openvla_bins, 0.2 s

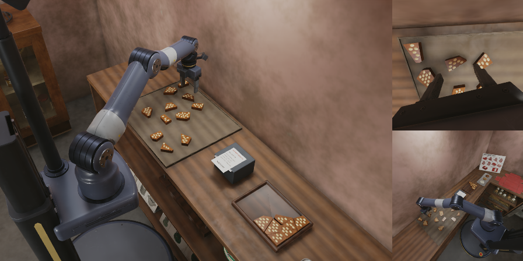R -32 -207 1716, 0 72 69, 76 45 -47, 71. Base. Camera 1130, 0 -72 -69

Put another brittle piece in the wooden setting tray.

127 135 136 128 128 128 164 128 128 128
